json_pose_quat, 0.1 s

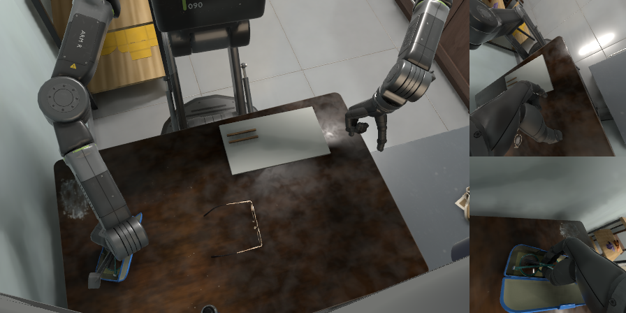R 541 -348 26, 6 10 -99, -66 -74 -12, 1, tips 16 42 122, 23 56 124, 6 60 124, -10 40 64, -21 39 58. L 432 327 151, 51 0 -86, 80 37 47, 54, tips 15 0 124, 15 -94 125, 6 -44 74, -10 -40 66, -21 -39 60. Base. Camera 833 -117 1019, -43 11 -89, 22 98 1
{"right": {"position": [0.541, -0.348, 0.026], "rotation": [0.060, -0.932, 0.357, -0.010], "gripper": 0.001, "thumb": [0.016, 0.042, 0.122], "index": [0.023, 0.056, 0.124], "middle": [0.006, 0.060, 0.124], "ring": [-0.010, 0.040, 0.064], "little": [-0.021, 0.039, 0.058]}, "left": {"position": [0.432, 0.327, 0.151], "rotation": [0.216, 0.543, 0.798, 0.149], "gripper": 0.054, "thumb": [0.015, 0.000, 0.124], "index": [0.015, -0.094, 0.125], "middle": [0.006, -0.044, 0.074], "ring": [-0.010, -0.040, 0.066], "little": [-0.021, -0.039, 0.060]}, "base": [0.000, 0.000, 0.000]}

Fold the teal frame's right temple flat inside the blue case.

{"right": {"position": [0.540, -0.348, 0.038], "rotation": [0.061, -0.932, 0.356, -0.010], "gripper": 0.009, "thumb": [0.015, 0.034, 0.125], "index": [0.023, 0.059, 0.126], "middle": [0.006, 0.059, 0.125], "ring": [-0.010, 0.040, 0.066], "little": [-0.021, 0.039, 0.059]}, "left": {"rotation": [0.216, 0.543, 0.798, 0.150], "thumb": [0.014, 0.000, 0.124], "ring": [-0.010, -0.041, 0.066]}}
